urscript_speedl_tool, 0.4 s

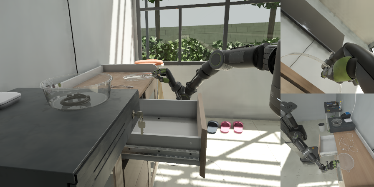R 69 239 1143, -99 -9 14, 9 -100 -1, 0, tips 15 44 112, 24 58 112, 7 56 115, -12 46 56, -25 44 52. Camera 409, -1 29 96, 100 4 0

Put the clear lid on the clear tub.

speedl(in_tool([0.000, 0.034, 0.002, 0.00, 0.00, 0.00]), a=5)
rq_move(255)
set_thumb([0.000, 0.000, 0.000])
set_index([0.000, 0.000, 0.000])
set_middle([0.000, 0.000, 0.000])
set_ring([0.000, 0.000, 0.000])
set_little([0.000, 0.000, 0.000])
